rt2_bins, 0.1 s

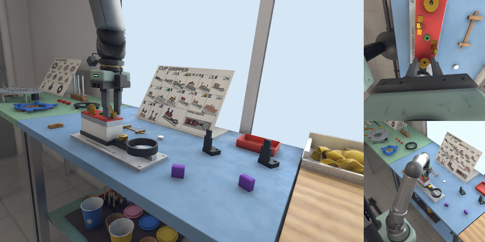R 462 222 109, 0 0 -100, 98 19 0, 32. Base. Camera 114 -286 246, 79 56 -25, 59 -80 8

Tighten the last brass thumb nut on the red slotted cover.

0 127 129 128 128 128 167 180 128 128 128
